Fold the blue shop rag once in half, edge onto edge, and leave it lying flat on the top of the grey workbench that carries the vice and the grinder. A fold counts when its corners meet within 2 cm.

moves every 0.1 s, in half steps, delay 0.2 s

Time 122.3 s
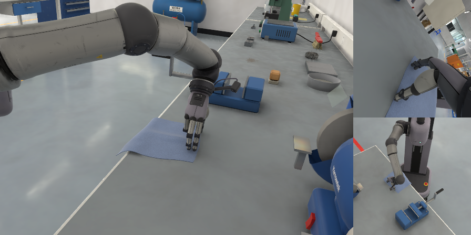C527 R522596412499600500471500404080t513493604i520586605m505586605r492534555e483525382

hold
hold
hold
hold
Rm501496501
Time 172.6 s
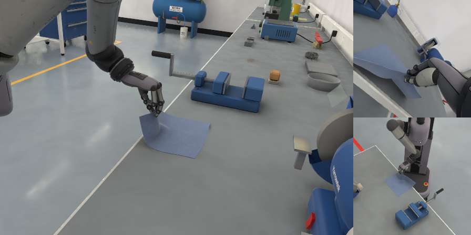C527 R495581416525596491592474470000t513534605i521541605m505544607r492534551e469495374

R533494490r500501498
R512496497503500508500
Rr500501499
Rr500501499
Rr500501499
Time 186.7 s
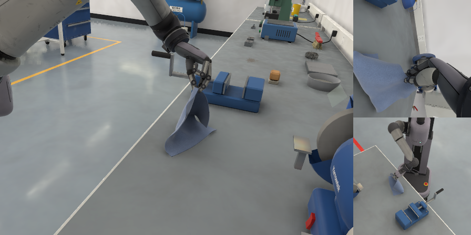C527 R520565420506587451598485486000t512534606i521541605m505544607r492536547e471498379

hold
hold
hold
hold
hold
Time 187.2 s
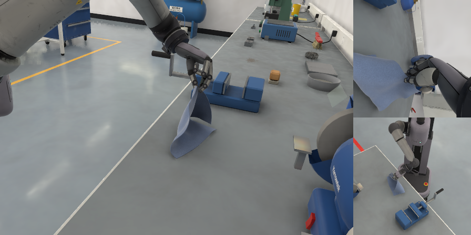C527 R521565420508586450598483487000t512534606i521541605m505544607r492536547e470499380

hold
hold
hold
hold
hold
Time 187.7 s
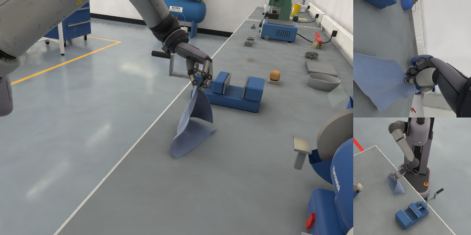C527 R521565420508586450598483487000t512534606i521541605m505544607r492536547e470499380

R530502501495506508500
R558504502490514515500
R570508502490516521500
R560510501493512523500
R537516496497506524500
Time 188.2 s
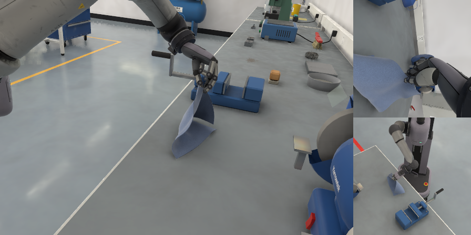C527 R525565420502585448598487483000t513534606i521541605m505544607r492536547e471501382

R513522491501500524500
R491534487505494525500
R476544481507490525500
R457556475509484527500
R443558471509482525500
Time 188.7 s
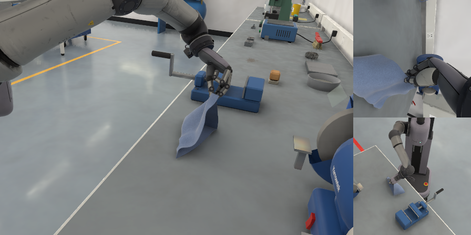C527 R530570419487584447598503481000t512534606i521541605m505544607r492536547e476509384

R450546478508484519500
R465526486
hold
hold
hold
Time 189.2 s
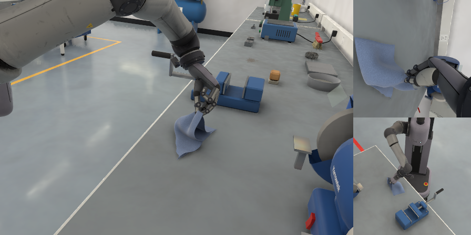C527 R522579415481584450598517491000t512534605i521541605m505544607r492536547e478508376

hold
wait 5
R488498503501512508500
R479500504504526515500
R471500505508536519500
R472500503510538519500
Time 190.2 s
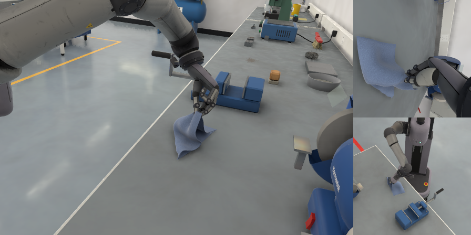C527 R522579415480584450598518491000t512534605i521541605m505544607r492536547e478508375

R472500499512536515500
R476498495513534511500
R479498492513532508500
R481498488513530506500
R485500488516524502500
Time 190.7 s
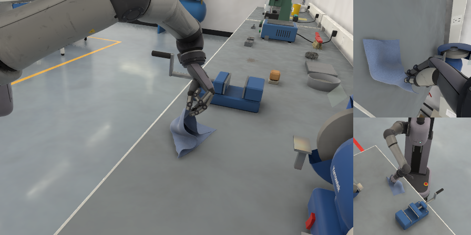C527 R516579416460584463591530470000t512534605i521541605m505544608r492536547e480510375

R487500487516520500500
R492502485517516496500
R494506481515512492500
R499516476516510486500
R501524470518508482500
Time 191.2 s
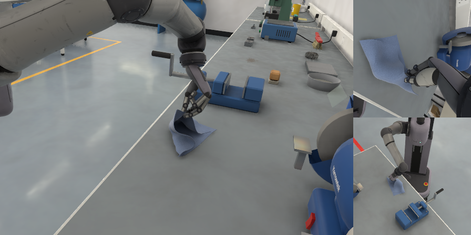C527 R514580414454586478584535459000t512534605i521541605m505544608r492536547e480509368

R506534462519508478500
R508538461519508476500
R507530471514506479500
R504518482510504487500
hold
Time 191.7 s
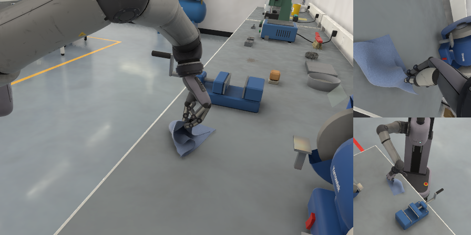C527 R515585408464593491586530458000t512534605i521541605m505544608r492536547e480508358

hold
hold
hold
R487486507493490491500
R476476513488480483500
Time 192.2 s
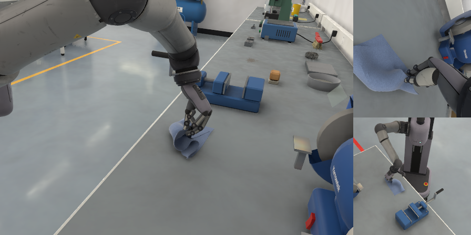C527 R516587406469595496586527457000t512534606i521541605m505544608r492536547e480508354

R464466520483472476500e473456527
R457464525481470472500
R451466527483470470500
R447468526485472470500
R442470530487474470500
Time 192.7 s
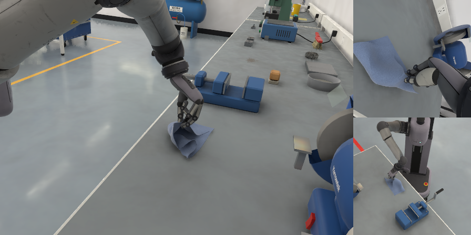C527 R511583409482597484594512468000t512534606i521541605m505544607r492536547e477502358

R438472533489474471500
R431474539491476469500
R431478541491480471500
R446486530494486479500
R468492519
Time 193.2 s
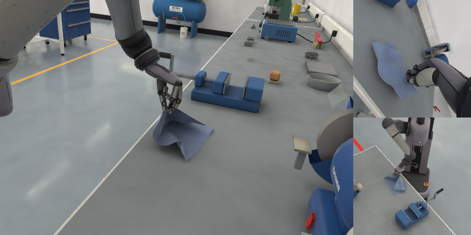C527 R501577414505597475598491485000t512534606i521541605m505544607r492536547e470495365

hold
hold
hold
hold
hold
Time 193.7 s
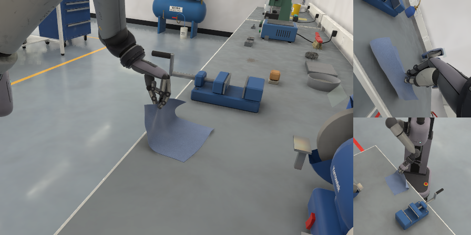C527 R496576417513596474598484490000t512534606i521541605m505544607r492536547e467492370

hold
hold
hold
hold
hold
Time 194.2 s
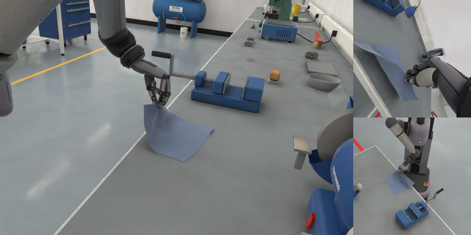C527 R496576417513596474598484490000t512534606i521541605m505544607r492536547e467492370

hold
R498498502500500498500
hold
hold
hold
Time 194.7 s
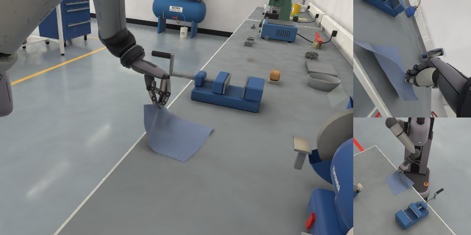C527 R496576417513596474598484490000t512534606i521541605m505544607r492536547e467492370

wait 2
R506502503499490508500
R513506506498480518500
R521508508497472524500
R523510509495470526500
R523508509495472526500
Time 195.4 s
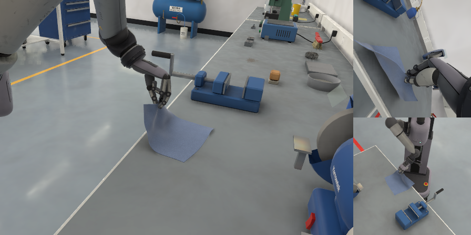C527 R496576418512596474599486493000t512534606i521541605m505544607r492536547e468492369

R521508508493474523500
R523508509494478521500
R521510506492480519500
R521508506492484515500
R520508504493486511500
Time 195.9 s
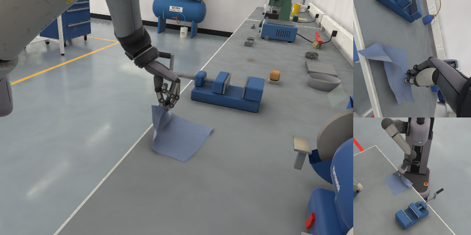C527 R501578419500596472599503512000t512534606i521541605m505544607r492536547e472496364

R520506502493490507500
R520504500491494505500
R518504498492498503500
R519504496492500501500
R519502496492504499500
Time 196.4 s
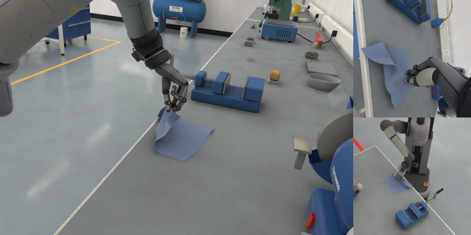C527 R505580419495594467597512520000t512534606i521541605m505544607r492536547e474499363

R519502496492506497500
R519502496492510497500
R519502496492512497500
R521502496492516495500
R521502494491520495500
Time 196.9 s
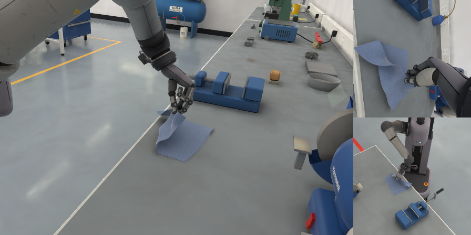C527 R509581418494592462598513517000t512534605i521541605m505544607r492536547e475500366

R521502494491522495500
R521502494491526495500
R521502494491528495500
R521502492489532493500
R521502492487536490500
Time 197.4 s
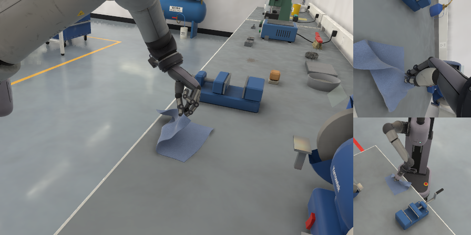C527 R512581417492590458599511505000t512534606i521541605m505544608r492536547e475502371

R521500492487538490500
R523500493487542490500
R521500490487542490500
R515500494489532493500
hold
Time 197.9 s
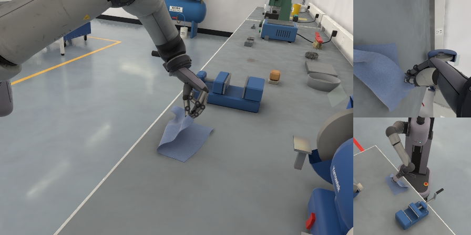C527 R517582415485587453598505479000t512534606i521541605m505544608r492536547e476505378

R502498498496508498500
hold
hold
hold
R506498485502516500500
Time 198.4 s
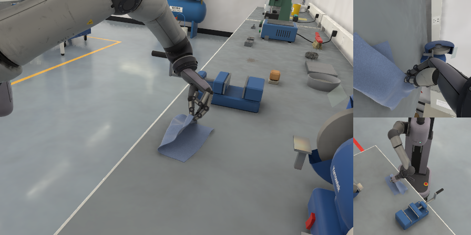C527 R519582414481585451594501466000t513534606i521541605m505544608r492536547e476508383

R516500468502530502500
R521502454504538504500
R521504452504538504500
R517502456506530505500
R512502463506524503500
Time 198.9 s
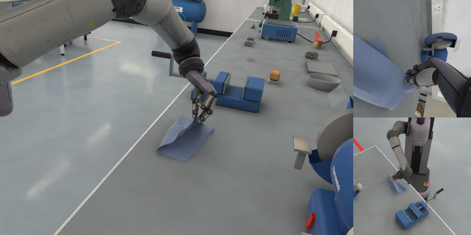C527 R521582410474586456588503453000t513534606i521541605m505544608r492536547e477510381

R506502468508514501500
R499504476510506499500
R494504479517500496500
R492504483523494491500
R492504485528488487500
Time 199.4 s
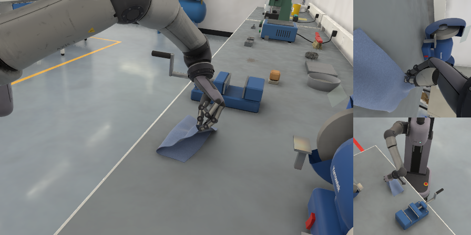C527 R523583404468587464582506443000t513534606i521541605m505544608r492536547e480511376

R493502487532484485500
R493502493525486489500
hold
hold
hold
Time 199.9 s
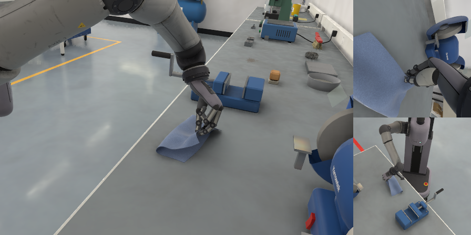C527 R523584401477595477586509450000t512534605i521541605m505544608r492536547e479506364

hold
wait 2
R479500506510494503500
R461504510519488506500
R453510511527486509500
R459514507531486513500
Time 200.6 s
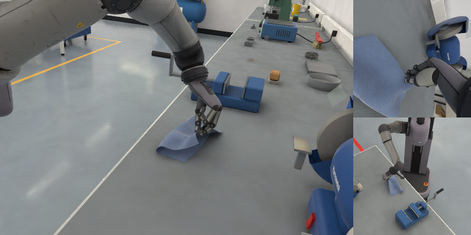C527 R522585402477595479587510452000t512534605i521541605m505544608r492536547e479505362

R476520501530490515500
R491524495532494518500
R512532483532498520500
R527536475530500519500
R527528477521502514500
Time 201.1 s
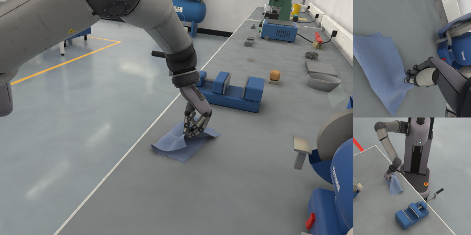C527 R516588403471596495589526462000t512534605i521541605m505544608r492536547e479506352

hold
R507506495
R500502500502500500500
hold
hold
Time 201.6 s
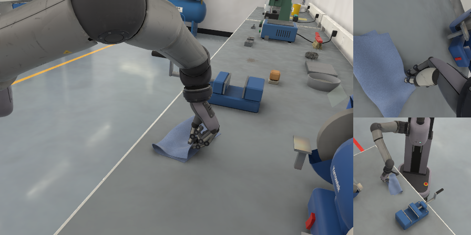C527 R519592400462592508586538466000t512534605i521541605m505544608r492536547e480511344

R502504498503500506500
R506508497507502513500
R510514497510502519500
R511516495512504521500
R508512497
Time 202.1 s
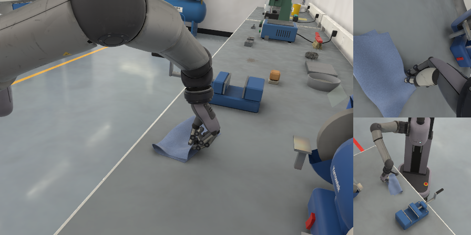C527 R519593400460591510585541467000t512534605i521541605m505544608r492536547e481513343

hold
hold
hold
hold
R500496500500500500500t502513496i498495498m500491495r500500501
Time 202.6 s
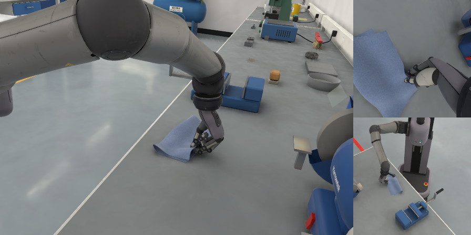C527 R521595399452586515580550468000t512534605i521541605m505544608r492536547e482516343

R500492500t501502498i499504500m501501497r500499504
R502490500t501490499i500513501m501511498r500498506
R502490498t500485499i500514500m500514498r500499505
R502490498t500485499i499514499m500512499r500499505
R504488498t500492500i499508500m500506500
R506480497499502494500i499503500
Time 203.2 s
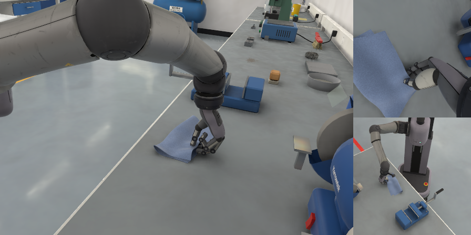C527 R521594399452586515580551468012t513527605i521551606m506553606r492534552e482516342

R509468495495502487500
R507452495494504481500t500501500
R498438496493504477500
R486422500491506473500
R468408502489506471500
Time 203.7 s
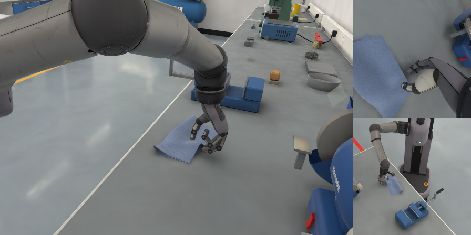C527 R523590398456589514582546466027t513519604i520559606m506559605r492534555e481514341

R449404508489506469500
R432406511489508469500
R424420512489506471500
R420436509489506473500
R427454504492504481500
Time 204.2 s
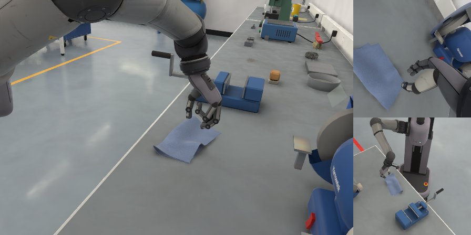C527 R518574399474596510588528461026t513520604i520559606m506559605r492534555e474503339

R438470499
R458484499
R476492499
hold
hold
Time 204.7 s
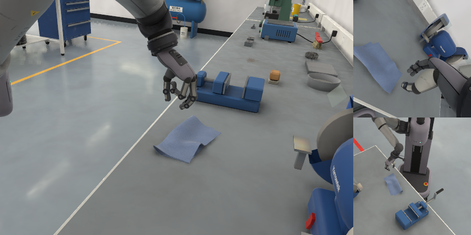C527 R505565399487599506589515457026t513520604i520559606m506559605r492534555e467496337

hold
hold
R507506523502500502500
R519516544502500504500
R534528572503500506500
R546540592503500508500
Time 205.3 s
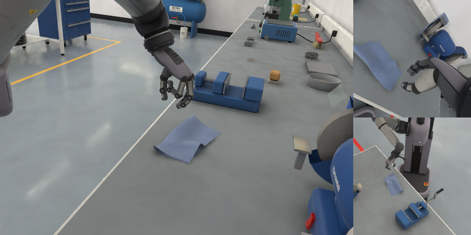C527 R504565399486599506589515457026t513520604i520559606m506559605r492534555e467496337

R553552603505500509500
R553562606505500509500
R546566596505500509500
R533564582505500507500
R515558562
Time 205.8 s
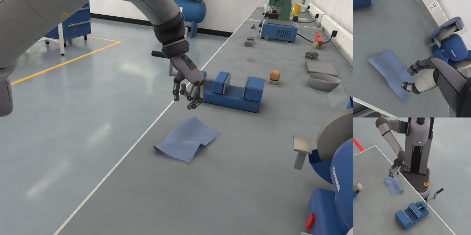C527 R513573415481598508588521457026t513520604i520559606m506559605r492534555e475499355

R501550546504500502500
R487544531
R477538522
R472536517
R470532515
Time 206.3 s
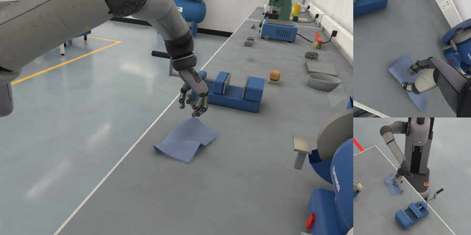C527 R516584428477597510587525458026t513520604i520559606m506559605r492534555e479507367

R470532513
R473530511
R475528511
R477524511
hold
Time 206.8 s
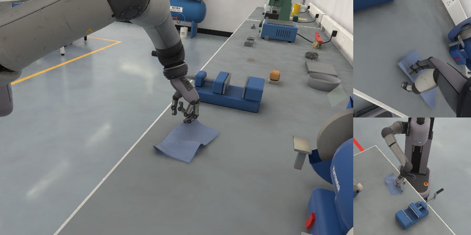C527 R511591431477597511587525458026t513520604i520559605m506559605r492534555e480509371

R487508505
R494492503
R496476500
R496456496498500498500
R495442487498500496500e484464482
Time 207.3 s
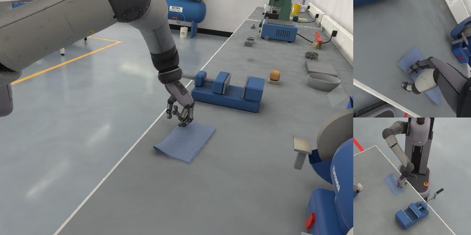C527 R508594432477597511587525458026t513520604i520559605m506559605r492534555e480509372

R493430469497500494500
R492422449497500494500
R487416420495500493500
R485414400495500491500
R484422392495500491500
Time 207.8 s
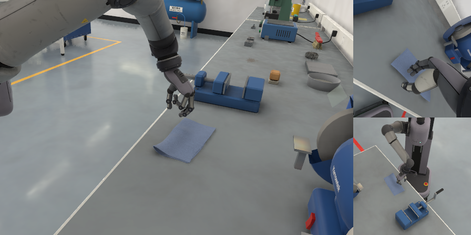C527 R508584428480597510588522458026t513520604i520559605m506559605r492534555e477503368

R484434394495500491500
R486448406
R487460420496500496500
R489470436
R491476451
